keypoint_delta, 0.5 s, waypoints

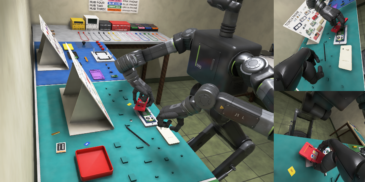R 93 579 967, 0 100 1, 98 0 -19, 45, tips 15 17 124, 24 77 125, 7 77 125, -10 43 56, -22 41 51. L 181 526 699, 0 100 0, 89 0 -46, 4, tips 17 -33 107, 18 -61 108, 6 -43 74, -10 -40 66, -21 -39 59. Base. Camera 634, 6 47 88, 99 -12 0

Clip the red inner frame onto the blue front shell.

R519505468514500478485500522t502529493i499486497m499485496r500500500l500500500 L500500500t500500500i499500500m500500500r500500500l500500499
